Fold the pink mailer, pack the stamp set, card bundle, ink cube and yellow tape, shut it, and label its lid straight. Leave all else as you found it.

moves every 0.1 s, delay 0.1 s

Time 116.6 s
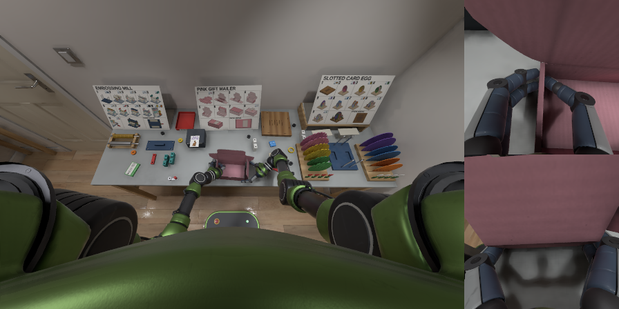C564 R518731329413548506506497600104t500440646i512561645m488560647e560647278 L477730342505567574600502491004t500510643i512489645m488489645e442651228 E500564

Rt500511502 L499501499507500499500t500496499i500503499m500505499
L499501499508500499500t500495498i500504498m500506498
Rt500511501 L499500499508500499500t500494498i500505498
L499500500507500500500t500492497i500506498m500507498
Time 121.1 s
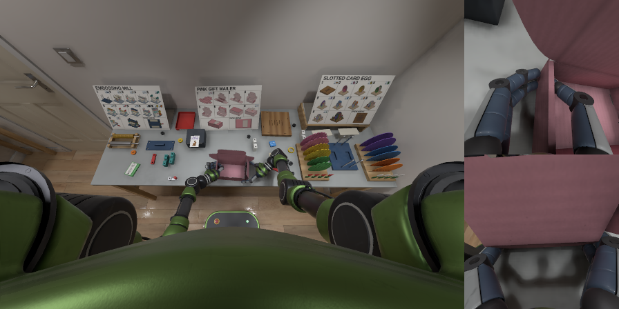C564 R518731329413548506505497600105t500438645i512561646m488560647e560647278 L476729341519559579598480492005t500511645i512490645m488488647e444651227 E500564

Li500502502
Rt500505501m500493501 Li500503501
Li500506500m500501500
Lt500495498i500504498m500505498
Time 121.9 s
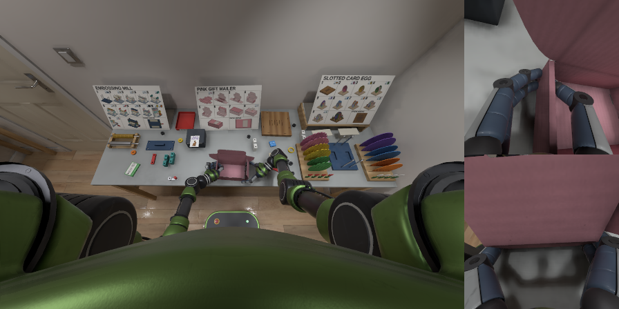C564 R518731329413548506505497600105t500438645i512561646m488560647e560647279 L476729341519559579598480492001t500510644i512493646m488489646e444651227 E500564

hold
Lt500483491
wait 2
R499499499500502500500t500502501i500498501m500497501
R499498499501504500500t500501500i500500501m500500501 L500501499
R498498499502507499500t500499500i500502500m500501500 L500502498
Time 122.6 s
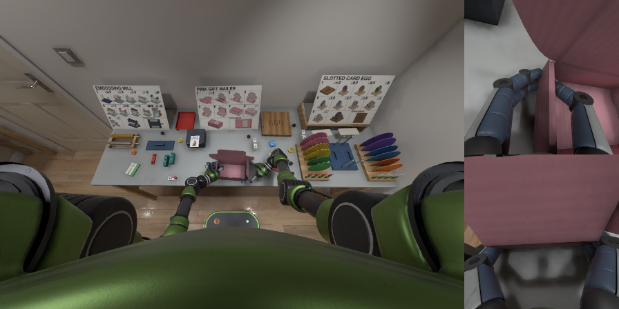C564 R518731329413548507506497600106t500437645i512561646m488560647e560647278 L476729341519559579598480492001t500510644i512493646m488490646e444651227 E500564

R500496499502508499500t500499500m500501500
R513493497504509499500t500498500i500503499m500502499 L500501498
R529490496505509498500t500499500i500501500m500501500
R542488495508508495500t500491500i500509500m500510500
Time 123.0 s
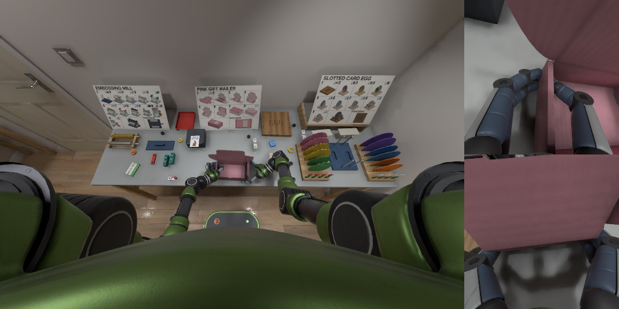C564 R520729329414549516515494599111t500435645i512563646m488562647e559649270 L477730341519559579598480492001t500510644i512493646m488490646e444651227 E500564

R549487496510505490500t500496501i500504501m500505500
R549485501513500481500t500493501i500508501m500509500
R545482507517495472500t500503501i500497501m500498500
R531477510520491467500t500506501i500495501
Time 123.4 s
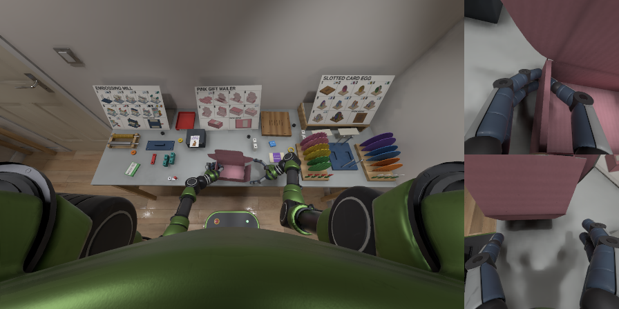C564 R536725329422557526517480596126t500427645i512572646m488571647e559652259 L476730341519559579598480492001t500510644i512493646m488490646e444651227 E500564

R517470510522489467500t500513503i500489502m500491502
R505460509523487469500t500503499i500496499m500497499
R500452508524485472500t500505499i500494499m500494499
R496449506524483474500t500507498i500491499m500492499
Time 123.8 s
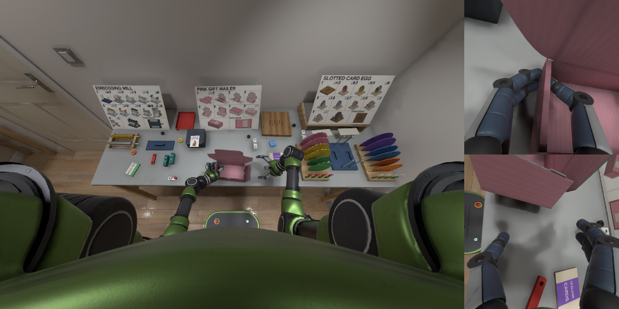C564 R542716332443575534493455589109t500437647i512562647m488563648e556653247 L476730341519559579598480492001t500510644i512493646m488490646e444651227 E500564

R492452504523480476500t500510499i500489499m500490499
R482461495520476478500t500511500i500489500m500489500
R470470485518472480500t500503500i500497500m500497500
R453479472517468481500t500511500i500491500m500492500
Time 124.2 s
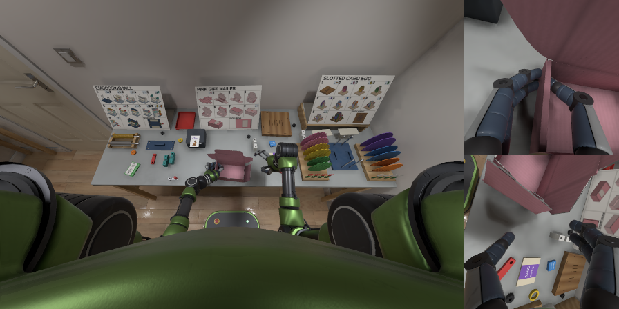C564 R539701333456580541459441570086t500448646i512550646m488552647e555653238 L476730341519559579598480492001t500509644i512493646m488490646e444651228 E500564

R440485464516466483500t500506500i500493500
R433489465516467486500t500512500i500488500m500488500
R433493474517471492500t500512500i500488500m500488500
R436508494521476501500t500512500i500488500m500488500
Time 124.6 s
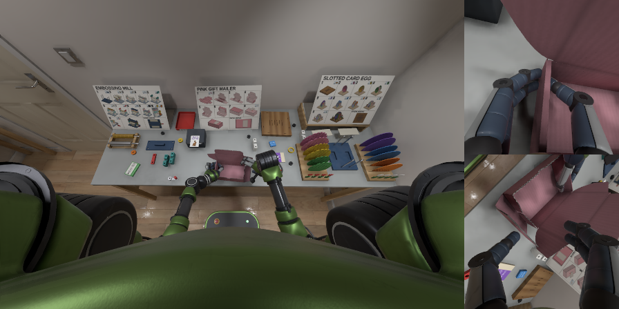C564 R520696323456581540427442538066t500458646i512541647m488543647e561651228 L477730341519559579598480492001t500509644i512493646m488490646e444651228 E500564

R439524514525480509500t500512500i500488500m500488500
R441536528527481515500t500512500i500488500m500488500
R443539534527481517500t500513500i500488500m500488500
R448531530523475512500t500512500i500488500m500488500
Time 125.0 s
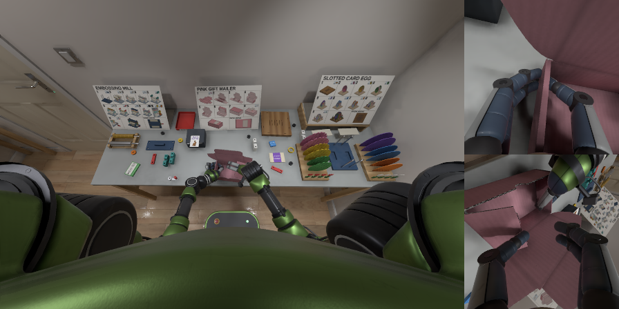C564 R500703328440565547427431502036t500474646i512526647m488528647e566651228 L476730341519559579598480492001t500509644i512493646m488490646e444651228 E500564

R454521523519471506500i500488500m500488500 Lt500484493i500515493m500516493
R462513516513475501500t500506500i500495500m500488500
R468510513508483499500t500506500i500495500m500494500
R474510510504491499500t500502499i500498499m500498499
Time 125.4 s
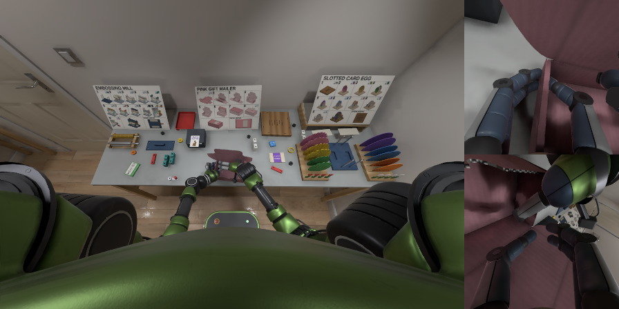C564 R484710335423551539437429468013t500484646i512515647m488514647e562652235 L477730341519559579598480492001t500509644i512493646m488490646e444651228 E500564

R479511507t500507497i500493498m500495498
R485511504t500501500i500498500m500498500
R490510502t500504499i500498499m500497499
R495508501t500508497i500495498m500494498
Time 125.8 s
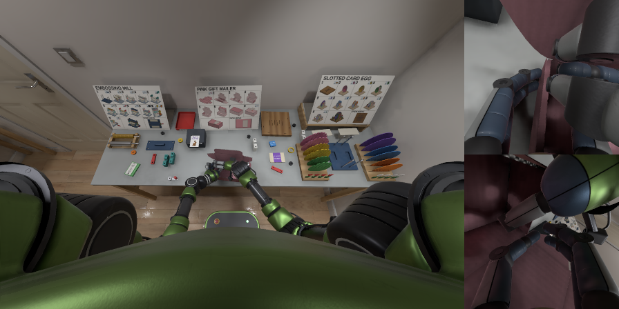C564 R477714337422551536438430463005t500489645i512511646m488511646e558653241 L477730341519559579598480492001t500509644i512493646m488490646e444651227 E500564

R498506501t500499501i500501501m500500501
R500504500t500496502
hold
hold
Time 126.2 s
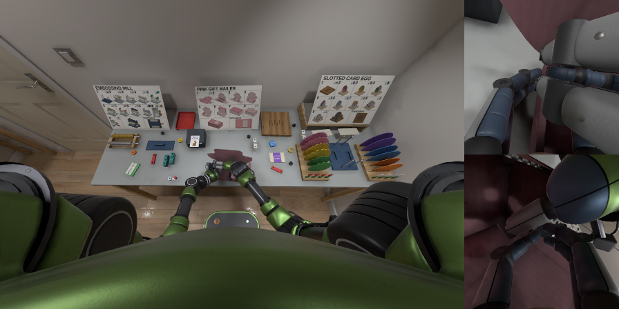C564 R476716338422551536438430463004t500490645i512511646m488510647e557653243 L477730341519559579598480492001t500509644i512493646m488490646e444651228 E500564

Rm500501500
Rt500497501
hold
R500499499
R499498500t500496501
R498498500
R497499500t500496501
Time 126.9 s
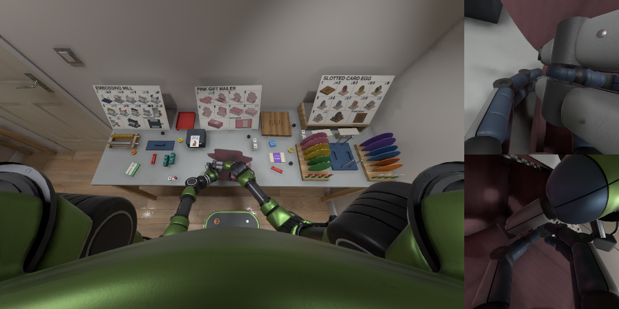C564 R476716338422551536438430463006t500488645i512511647m488511647e557653243 L477730341519559579598480492001t500509644i512493646m488490646e444651228 E500564

R497501500
R497504500
R499505499
R501506498 L501499499t500485493i500517492m500516492
